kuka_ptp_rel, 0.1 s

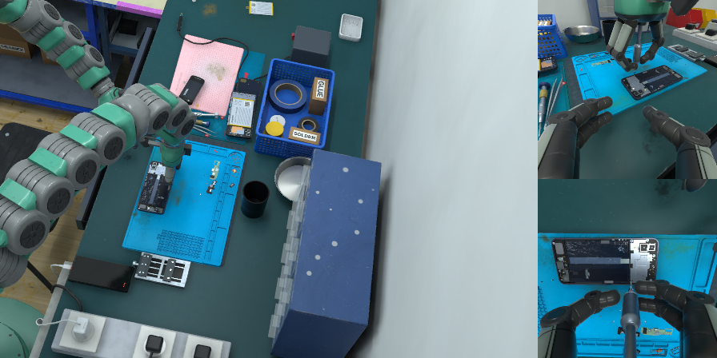R joints -8 21 -16 9 14 26 -32, 667 156 41, -2 -1 -100, 39 92 -2, 17, tips 0 -17 129, 12 16 130, -12 16 130. L joints 17 15 30 26 21 14 -43, 611 279 51, 47 -72 -51, -84 -54 0, 40, tips 0 29 145, 12 -28 146, -12 -28 147. Camera 455 -762 1531, 26 48 -84, 95 -29 13

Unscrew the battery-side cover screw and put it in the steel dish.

R: PTP_REL {A1 -1.29, A2 -0.06, A3 0.84, A4 0.23, A5 -0.50, A6 -0.12, A7 7.66}
R: GRIP(16.4)
L: GRIP(40.0)
